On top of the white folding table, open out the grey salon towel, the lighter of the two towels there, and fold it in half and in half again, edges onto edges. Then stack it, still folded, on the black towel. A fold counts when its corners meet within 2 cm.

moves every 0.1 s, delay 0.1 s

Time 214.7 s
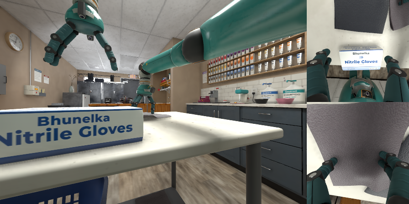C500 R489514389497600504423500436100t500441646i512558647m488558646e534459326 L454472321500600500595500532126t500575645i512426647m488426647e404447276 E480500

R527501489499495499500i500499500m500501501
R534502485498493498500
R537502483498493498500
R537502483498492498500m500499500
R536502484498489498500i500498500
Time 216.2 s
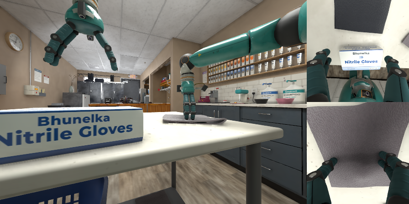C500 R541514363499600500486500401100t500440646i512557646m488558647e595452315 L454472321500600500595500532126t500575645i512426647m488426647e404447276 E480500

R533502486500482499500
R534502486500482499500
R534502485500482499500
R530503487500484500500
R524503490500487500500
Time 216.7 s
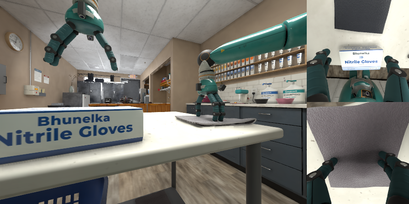C500 R558515355500600500519500402099t500441645i512557647m488557646e610452304 L454472321500600500595500532126t500575645i512426647m488426647e404447276 E480500

R518502493500490500500
R514502495500492499500m500501500
R509502498i500501500
R504502500
hold
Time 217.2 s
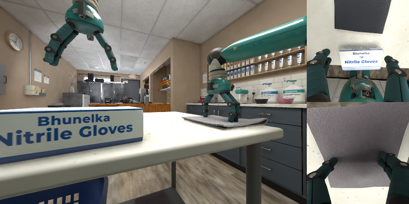C500 R565515351500600500532500405100t500441645i512558647m488558646e616453297 L454472321500600500595500532126t500575645i512426647m488426647e404447276 E480500

hold
R501491500t500507500i500495499m500494500
R501483501500498501500t500513500i500489499m500487500
R501480502501493502500i500489500
R502481501501488502500i500487500m500487500
R503486501501485502500t500504500i500487500m500488500
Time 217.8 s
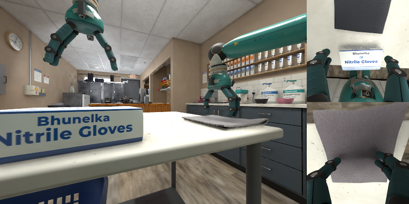C500 R566509351499600500537501407080t500451645i512549646m488548646e616452296 L454472321500600500595500532126t500575645i512426647m488426647e404447276 E480500

R503492501501483502500t500504500i500488500m500488500
R504495501501482502500t500506500i500488500m500489500
R504495501501482502500t500508500i500495500m500495500
R504496501501483502500t500511500i500495500m500496500
R504496501501483502500t500505499i500496499m500496499
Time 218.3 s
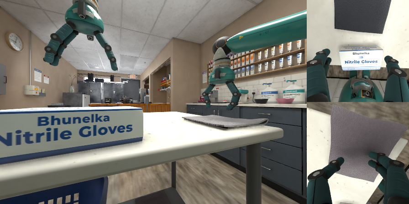C500 R568504352495600502564505423056t500459645i512532647m488532646e618452294 L454472321500600500595500532126t500575645i512426647m488426647e404447276 E480500

R504496501501483502500t500517497i500484497m500484497
R504496501501482503500t500504500i500499500m500499500
R504496500501482503500t500512498i500493499m500493499
R504496501501483502500t500496502i500507502m500507502
R504496501501483502500i500505501m500505501
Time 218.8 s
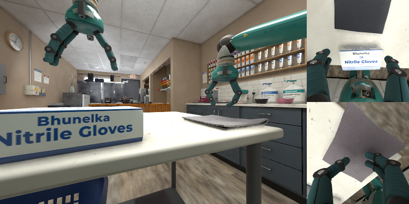C500 R570502352490599501585510448035t500472644i512525646m488525645e619452292 L454472321500600500595500532126t500575645i512426647m488426647e404447276 E480500

R504496501501482502500
R504496500501482502500t500498500
R504496500501483502500
R504496501501483502500
R503496501501483502500
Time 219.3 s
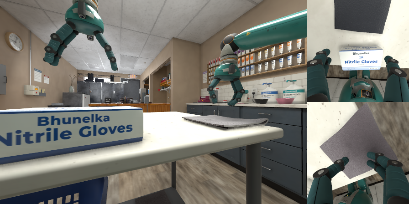C500 R572499352486599499597514479043t500469646i512529646m488530646e620452291 L454472321500600500595500532126t500575645i512426647m488426647e404447276 E480500

R503496501501482502500
R504496501501482502500
R504496501501483502500
R503497501500483502500
R503497501500485502500
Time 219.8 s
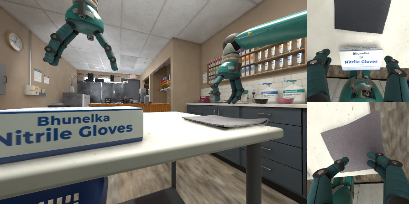C500 R574497353482598496598518512043t500469645i512530646m488530646e620452291 L454472321500600500595500532126t500575645i512426647m488426647e404447276 E480500

R503497500501489502500
R502498500501492501500
R501499500500494500500
R500500500500497500500
hold
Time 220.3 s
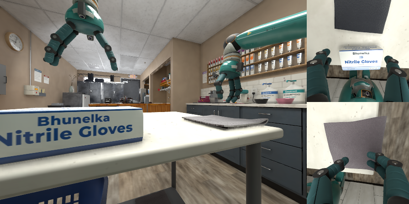C500 R575496353481598493593520532043t500469645i512530646m488530646e619452292 L454472321500600500595500532126t500575645i512426647m488426647e404447276 E480500

hold
R508503503499500504500
R515508505497500509500
R522512507495500513500
R526515508494500515500
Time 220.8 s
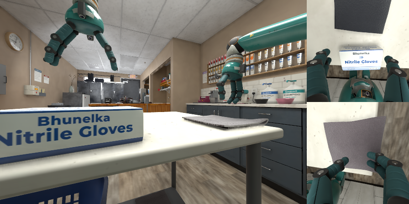C500 R578497354475596491591527532043t500469645i512530646m488530646e620453291 L454472321500600500595500532126t500575645i512426647m488426647e405447276 E480500

R527516509494500516500
R526517508494500516500
R521520507494500516500e492507513
R516524505495500516500e490507516
R508526503495500516500e490513516
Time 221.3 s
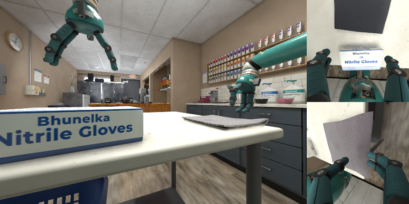C500 R591506358447583481578556527043t500469645i512530646m488530646e618456295 L454472321500600500595500532126t500575645i512426647m488426647e404447276 E480500

R501528500495500514500e491516514
R493522497497500508500
R488512496
R488504495
R491501496
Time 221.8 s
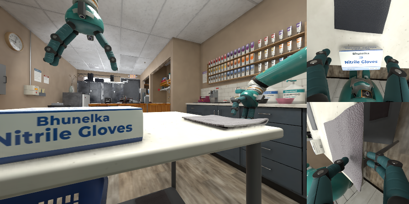C500 R590517358432570476566572523044t500469645i512530646m488530646e616461300 L454472321500600500595500532126t500575645i512426647m488426647e404447276 E480500

R495500499
hold
hold
hold
R500499500500500501500t500505500i500495500m500495500
R501498500
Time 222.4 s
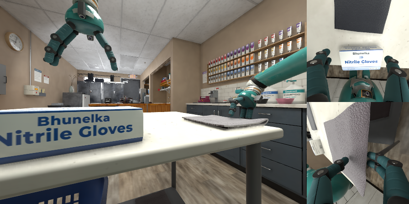C500 R587518357432570476566572523044t500469645i512530646m488530646e617460299 L454472321500600500595500532126t500575645i512426647m488426647e404447276 E480500

R501498500t500505500i500495500
R501498500t500505500i500495500m500495500
R501498501t500505500i500495500m500495500
R501498501t500505500i500495500
R501498500t500505500i500495500m500495500
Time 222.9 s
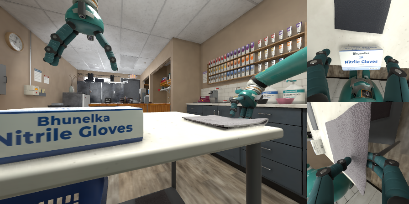C500 R588517357432569476565572523029t500477645i512523646m488523646e617460299 L454472321500600500595500532126t500575645i512426647m488426647e404447276 E480500

R501498500t500505500i500495500m500495500
R501497500t500505500i500495500
Rt500505500i500495500m500495500
R501498500t500505500i500495500m500495500
R501498501t500505500i500495500m500495500
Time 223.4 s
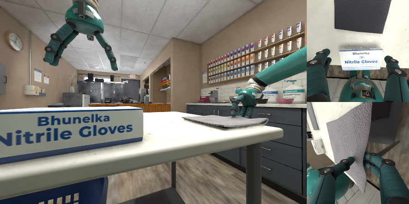C500 R588515357432569476565572523015t500484645i512516647m488516646e617460299 L454472321500600500595500532126t500575645i512426647m488426647e404447276 E480500

Rt500505500i500495500m500495500
R500499500t500505500i500495500m500495500
Rt500505500i500495500m500495500
Rt500506500i500494500m500495500
Rt500502499i500493499m500494499
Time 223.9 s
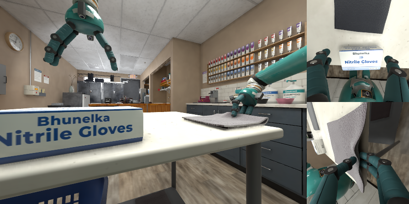C500 R589515357432569476565572523005t500489647i512510648m488511647e616460299 L454472321500600500595500532126t500575645i512426647m488426647e404447276 E480500

Ri500492499m500493499
Ri500491498m500492499
Ri500491498m500493499
Ri500495498m500495499
Rt500509497i500494497m500495497
R499499500500500499500t500513495i500491496m500493496
R497494499502501495500t500515494i500489495m500491495
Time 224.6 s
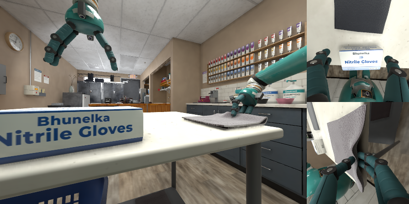C500 R589515357432569476565572523004t500485647i512507648m488506648e616460299 L454472321500600500595500532126t500575645i512426647m488426647e404447276 E480500

R494487498503501491500m500491496
R491482496504500488500
R488481496505500485500
R487482496506500484500
R486483496506500484500
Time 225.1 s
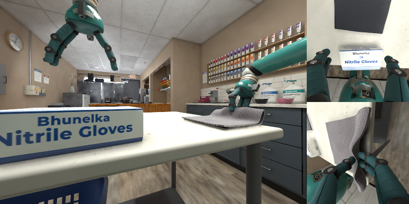C500 R585508356445582481577558526003t500487647i512507648m488506647e620455293 L454472321500600500595500532126t500575645i512426647m488426647e404447276 E480500

R485485495505500484500
R484488494505500484500
R484489494506500484500
R484489495506500484500
R484489495505500484500
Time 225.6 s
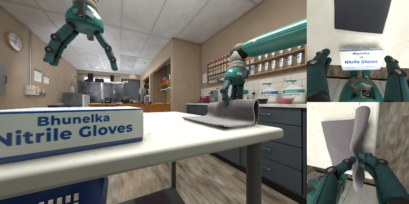C500 R577501353473596491591528531003t500487646i512508649m488507648e621453290 L454472321500600500595500532126t500575645i512426647m488426647e405447276 E480500

R483491494505500484500
R483494494506500484500
R482496494506500484500
R482497494505500484500
R482498494505500484500
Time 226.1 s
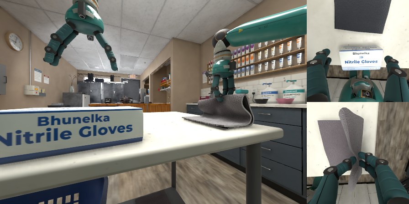C500 R569497350503600502594496533002t500488646i512508649m488507648e616451296 L454472321500600500595500532126t500575645i512426647m488426647e404447276 E480500

R482498494505500484500e481493518
R481499493505500484500
R481501493506500484500
R481505494506500484500
R480509494506500485500
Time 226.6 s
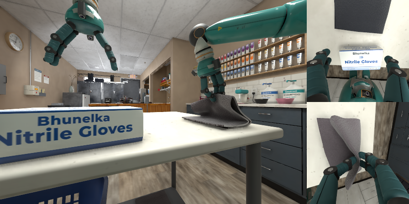C500 R560496347533594512588465530002t500489646i512509649m488508648e606448306 L454472321500600500595500532126t500575645i512426647m488426647e405447276 E480500

R480513493505500485500e468496521
R481517493505500485500e465493519
R482518494505500486500t500511496e464493517
R486518495504500490500e469496513
R490516496502500493500e478495508
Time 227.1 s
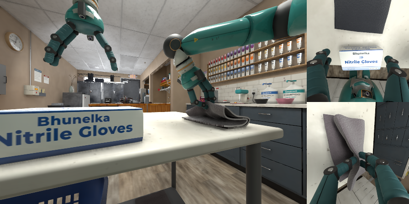C500 R550503344558579521574438525002t500489646i512509649m488508648e588446317 L454472321500600500595500532126t500575645i512426647m488426647e404447276 E480500

R493513497501500496500e483496505
R495509498501500497500e487498504
R498505500e494499502
hold
hold
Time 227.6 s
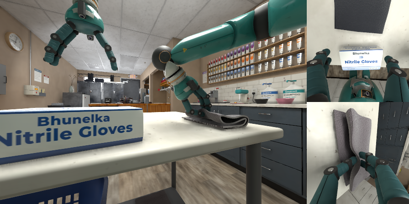C500 R547509343565573523569431524002t500490646i512509649m488508648e579444320 L454472321500600500595500532126t500575645i512426647m488426647e405447276 E480500

hold
hold
R498501499500500501500t500509496i500487494m500490495
R497502498499500502500t500498499i500499497m500502498e498494498
R497502498498500504500t500480501i500520499m500521500e501494497
R497501499498500506500t500469500i500525498m500527499
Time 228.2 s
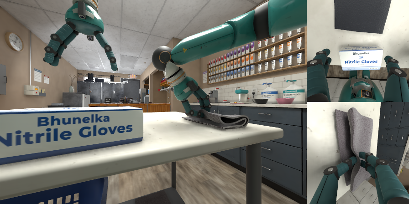C500 R547510343563574522570433524003t500489645i512510649m488509648e579444320 L454473321500600500595500532126t500575645i512426647m488426647e404447276 E480500

R498500499497500509500t500471500i500530499m500527500e512497494
R498500499496499512500t500483499m500519498
R497500499495500513500t500489500
R497501499495500514500t500491500m500505499
R497500499495500514500
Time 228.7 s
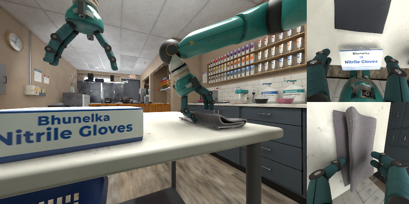C500 R545510342549585517581448528063t500460645i512540647m488540647e586442317 L454472321500600500595500532126t500575645i512426647m488426647e404447276 E480500

R498498499495500513500t500494499
R498495500495500513500t500496500
R498492500496500512500t500501500
R499487499497500511500t500503500
R500483499497500509500t500504500
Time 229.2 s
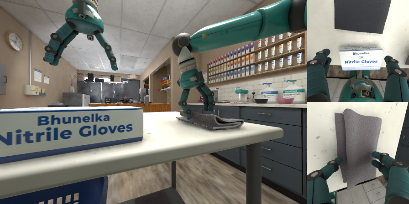C500 R543508341526596509591472531072t500453645i512542647m488542646e597444311 L454472321500600500595500532126t500575645i512426647m488426647e404447276 E480500

R503479499496502509500
R505478498496504510500
R509482498498508509500
R512486497499512506500
R514490496499514505500
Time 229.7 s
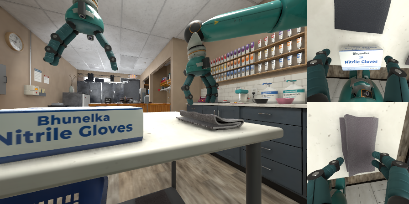C500 R544498340509600503596491526068t500456645i512542647m488542646e605444305 L454472321500600500595500532126t500575645i512426647m488426647e404447276 E480500

R514492497499514504500
R513493497499512504500
R510494498499510503500
R508496498500507502500
R505498499500505501500
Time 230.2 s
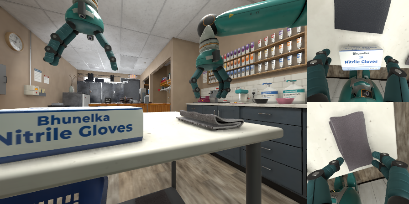C500 R551494338501600500600499503068t500456645i512542647m488542646e612446299 L454472321500600500595500532126t500575645i512426647m488426647e404447276 E480500

R503499499
R501500500
hold
hold
R498501500500505500500t500492500i500509500m500509500
R496501500500510500500t500484500i500517500m500517500
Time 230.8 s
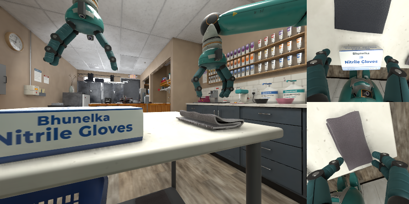C500 R552493338500600500600500498068t500456645i512542647m488542646e613446298 L454472321500600500595500532126t500575645i512426647m488426647e405447276 E480500

R495502501500514500500t500477500i500524499m500523500
R494502501500516501500t500482501i500520500m500519500
R494502501500518501500i500513499m500513499
R493503501500518500500t500492500
R493503501500518500500t500495499m500503500
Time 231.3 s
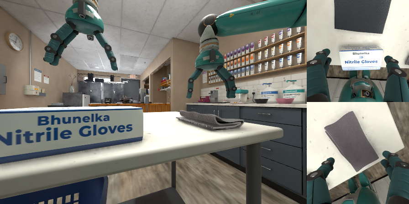C500 R549494338500600500596500472118t500432646i512568647m488567647e612446299 L454472321500600500595500532126t500575645i512426647m488426647e405447276 E480500

R493502501500518500500t500498499i500501500e496495502
R494502501500518500500
R494502500500518500500
R494504500500518500500
R493504501500518501500
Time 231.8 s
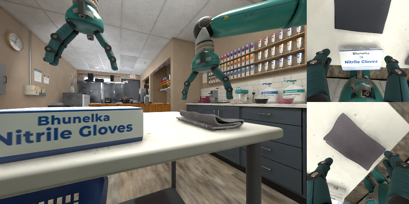C500 R546495339500600500581500441124t500429645i512570647m488570647e609444301 L454472321500600500595500532126t500575645i512426647m488426647e405447276 E480500

R494504501500518501500
R494506501500518500500
R495509501501518500500
R495510500500518500500
R495510500500518500500
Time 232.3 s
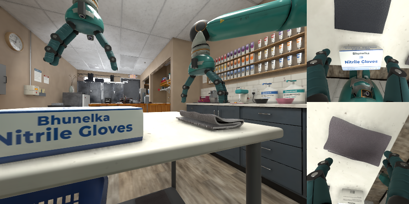C500 R542499339500600500556501417124t500429645i512570647m488570647e607445303 L454472321500600500595500532126t500575645i512426647m488426647e404447276 E480500

R495511501500517500500
R496510501500514500500
R497507500500511500500
R497505500500509500500
R498504500500506500500
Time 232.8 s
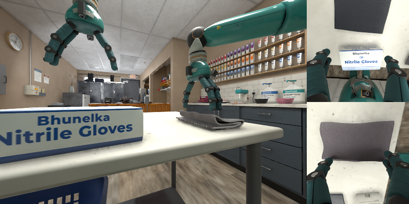C500 R540504340500600500530500405124t500429645i512570647m488570647e606445305 L454472321500600500595500532126t500575645i512426647m488426647e405447276 E480500

R499502500500503500500
hold
hold
hold
R500502500e500497499
R500504500
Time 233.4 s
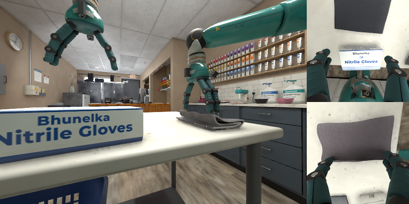C500 R540505339500600500524500403124t500429645i512570647m488570647e605445305 L454472321500600500595500532126t500575645i512426647m488426647e405447276 E480500

R499505500
R499506500
R499506500
R499506500
R499506500
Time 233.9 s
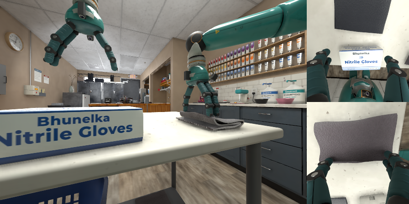C500 R539508339500600500524500403124t500429645i512570647m488570647e605445305 L454472321500600500595500532126t500575645i512426647m488426647e404447276 E480500

R500506500
R500506499
R500506499
R499506500t500501501
R499505500
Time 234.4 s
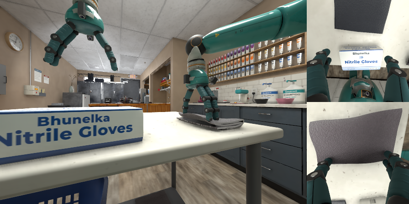C500 R539511339500600500524500403125t500428645i512570647m488570647e605446306 L454472321500600500595500532126t500575645i512426647m488426647e404447276 E480500

R499505500501500500500
R499506500
R499506500t500501500
R499506499
R499507499
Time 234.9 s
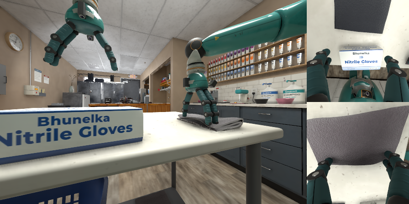C500 R538513339500600501524501403125t500429646i512571646m488570647e605447307 L454472321500600500595500532126t500575645i512426647m488426647e404447276 E480500

R500500500i500498501
hold
hold
Rt500502501
Ri500497501
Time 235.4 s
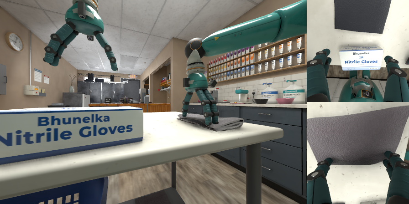C500 R538513339500600501524501403125t500428645i512571646m488570647e604447307 L454472321500600500595500532126t500575645i512426647m488426647e404447276 E480500

hold
Rt500503500i500496501m500498500
R501492499t500510500i500489500m500490500
R503480498499500501500t500512500i500487500m500488500
R510470493502498502500t500510500i500488500m500489500
R519465486506496502500t500506500i500489500m500489500
R524468482508496502500t500505500i500488500m500489500
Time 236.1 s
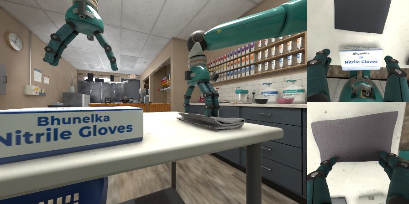C500 R540506338499600501525502403101t500440646i512558647m488559647e607446304 L454472321500600500595500532126t500575645i512426647m488426647e405447276 E480500

R523475483507496502500t500505500i500488500m500489500
R518483487505496501500t500506500i500490500m500490500
R513488491503497501500t500508500i500495500m500495500
R507493495t500509500i500497500m500496500
R503498498501500500500m500499500
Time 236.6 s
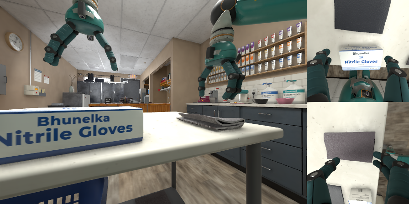C500 R550493330495599513532514406078t500448646i512544647m488544647e619449291 L454472321500600500595500532126t500575645i512426647m488426647e404447276 E480500

R500500500t500511499i500487499m500487499
Rt500501500i500499500m500499500
Rt500501500
hold
hold
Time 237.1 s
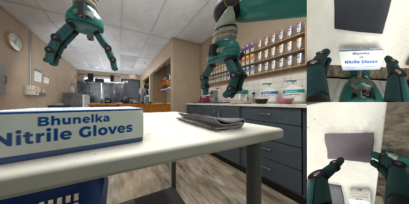C500 R551493330495599514532515406065t500457646i512539647m488540647e620449290 L454472321500600500595500532126t500575645i512426647m488426647e404447276 E480500

R500501500 L500498500
Re500495499 L500495500e500494499
Re501491498 L500491500e500491498
R500501500e501489498 L500489499e501489498
Re501488498 L500488499e501488498
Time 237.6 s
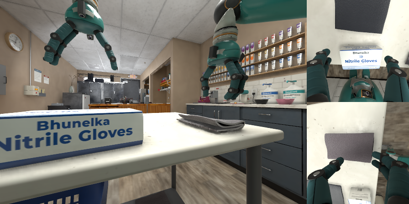C500 R551494329495599514532515406068t500457646i512542647m488542647e620448289 L454471321500600500595500532126t500575645i512426647m488426647e405446275 E480500

R500501501e500486498 L500485500e502485497
Re500483498 L500483500501500500500e502483497
R500501500500499500500e500480498 L500482500e502481497
Re500477498 L501479500e503478496
Re499476498 L500479500e504477496
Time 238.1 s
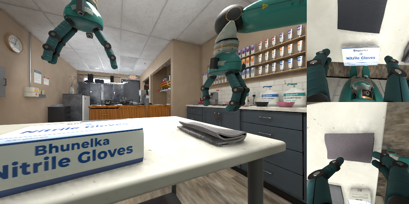C500 R550505328494599514534515407068t500457646i512542647m488542647e621450288 L453472317500600501594500534126t500575645i512426647m488426647e406448269 E480500

R500502501e498474499 L500478500e504476494
R500501501e497473500 L500478499e504475493
Re496472500 L500477499e505474492
Re495472500 L500479500e506475492
Re494473501 L500480500501500500500e506476491
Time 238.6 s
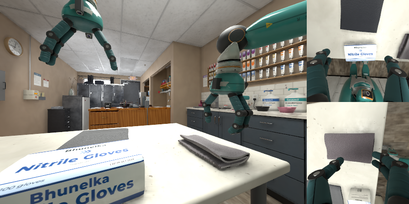C500 R551515328494599513534515407068t500457646i512542647m488542647e620446287 L454470317500600501594500533126t500575645i512426647m488426647e409444267 E480500

Re493475501 L500482500e507477491
Re493476500 L500482500e508478491
Re492479501 L500487500e509482492
R500499500e493483500 L500488501e509484492
Re494486499 L500490501500500500500e508486493
